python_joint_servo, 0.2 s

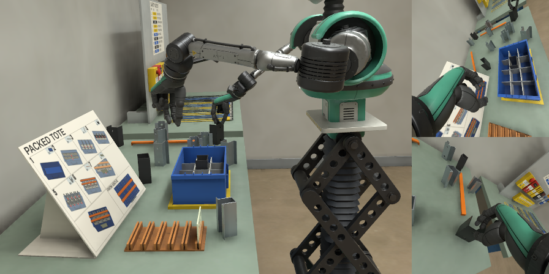R joints 49 98 -80 127 21 -53 95, 384 -434 102, 12 -8 -99, 86 -50 14, 12, tips 15 33 125, 24 61 126, 6 60 126, -10 40 66, -21 39 59. L joints 79 71 -71 99 108 -66 -35, 484 265 264, 1 0 -100, -51 86 -1, 24, tips 15 -27 124, 24 -67 125, 6 -66 125, -10 -40 66, -22 -39 59. Torso joints 358. Base. Camera 329 1396 507, 6 -97 -25, -100 -5 -4
right.servo_j([0.855, 1.716, -1.389, 2.223, 0.358, -0.918, 1.650])
right.gripper.move(0.012)
right.move_thumb(0.015, 0.033, 0.125)
right.move_index(0.024, 0.061, 0.126)
right.move_middle(0.006, 0.060, 0.126)
right.move_ring(-0.010, 0.040, 0.066)
right.move_little(-0.021, 0.039, 0.059)
left.servo_j([1.387, 1.233, -1.239, 1.728, 1.878, -1.159, -0.612])
left.gripper.move(0.024)
left.move_thumb(0.015, -0.027, 0.124)
left.move_index(0.024, -0.067, 0.125)
left.move_middle(0.006, -0.066, 0.125)
left.move_ring(-0.010, -0.040, 0.066)
left.move_little(-0.022, -0.039, 0.059)
torso.move(0.358)
base.move(0.000, 0.000, 0.000)

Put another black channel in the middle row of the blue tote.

right.servo_j([0.838, 1.692, -1.408, 2.205, 0.312, -0.915, 1.686])
right.gripper.move(0.003)
right.move_thumb(0.015, 0.038, 0.125)
right.move_index(0.024, 0.055, 0.126)
right.move_middle(0.006, 0.054, 0.126)
left.servo_j([1.386, 1.235, -1.239, 1.729, 1.879, -1.159, -0.613])
left.move_ring(-0.010, -0.040, 0.065)
left.move_little(-0.021, -0.039, 0.060)
